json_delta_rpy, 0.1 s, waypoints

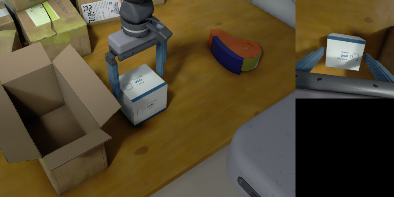R 484 112 108, 0 0 -100, -3 100 0, 128. Camera -31 435 723, 55 -37 -75, -57 -82 -1

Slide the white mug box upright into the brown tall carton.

{"arm": {"position": {"x": -0.4, "y": -0.4, "z": -40.4}, "rotation": {"roll": 0.0, "pitch": -0.1, "yaw": 0.0}}}
